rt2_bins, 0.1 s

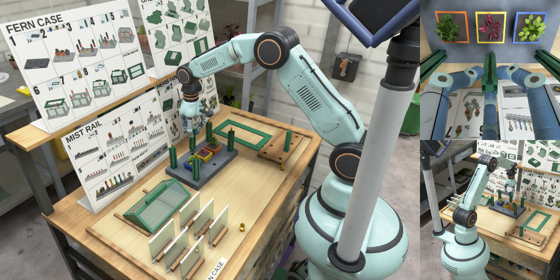R 584 -24 143, -1 0 -100, 56 83 0, 18, tips 0 -18 146, 16 9 147, -13 8 146. Base. Camera -25 793 810, 44 -69 -57, -84 -54 0

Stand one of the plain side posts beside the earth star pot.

0 128 128 128 128 128 128 249 128 128 128 128 128 128 128 128 128 128 128 128
